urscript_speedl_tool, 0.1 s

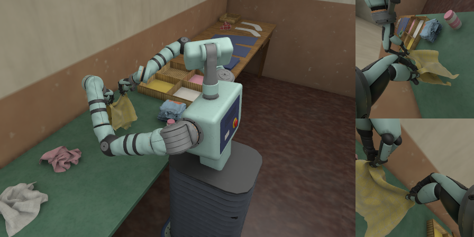R -287 737 1205, -23 97 12, -84 -26 47, 0, tips 18 33 105, 18 42 105, 4 38 104. L -346 737 1094, -23 97 13, -48 0 -87, 0, tips 15 -46 102, 19 -54 105, 4 -30 100. Base. Camera 1016, 1 60 80, 100 -2 0

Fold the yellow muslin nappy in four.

speedl(in_tool([0.000, 0.000, 0.000, 0.00, 0.00, 0.00]), a=5) # right
rq_move(255) # right
set_thumb([0.000, 0.000, 0.000]) # right
set_index([0.000, 0.000, 0.000]) # right
set_middle([0.000, 0.000, 0.000]) # right
speedl(in_tool([0.000, 0.000, 0.000, 0.00, 0.00, 0.00]), a=5) # left
rq_move(255) # left
set_thumb([0.000, 0.000, 0.000]) # left
set_index([0.000, 0.000, 0.000]) # left
set_middle([0.000, 0.000, 0.000]) # left
set_base([0.017, -0.272, 0.00])
